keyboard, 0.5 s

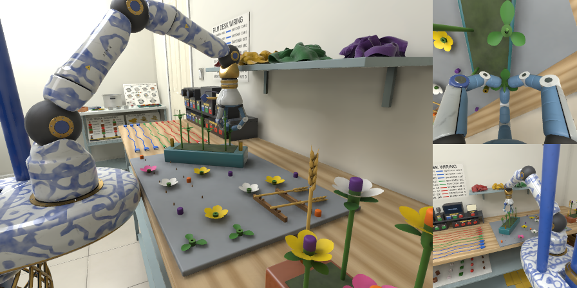R 43 202 876, 0 100 0, 69 1 72, 14, tips 0 -15 132, 13 8 132, -13 7 132. Base. Camera 323, -1 28 96, 100 3 0

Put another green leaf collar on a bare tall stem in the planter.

> r10 z11 thumb 0 -2 1 index 2 1 1 middle -2 1 1
